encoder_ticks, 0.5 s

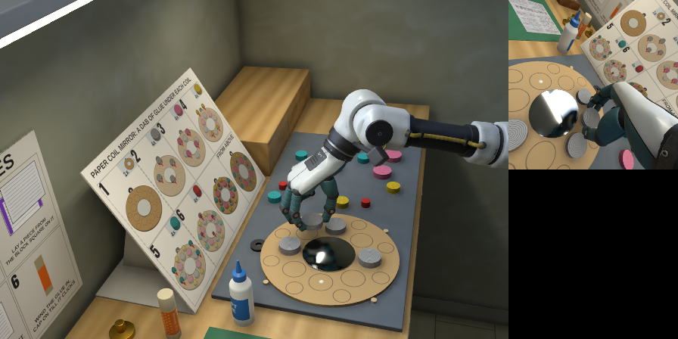R joints 4 28 103 36 -69 -12, 464 -338 56, 0 -1 -100, 95 30 0, 34, tips 14 20 124, 24 68 125, 6 70 125, -10 42 56, -22 41 51. Torso joints 405. Base. Camera 465 486 684, 10 -84 -53, -99 -8 -7
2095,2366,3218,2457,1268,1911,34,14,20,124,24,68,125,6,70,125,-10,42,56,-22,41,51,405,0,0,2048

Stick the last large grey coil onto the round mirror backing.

2111,2195,3260,2397,1159,1739,19,15,28,123,24,63,124,6,67,123,-11,43,56,-22,41,52,405,0,0,2048
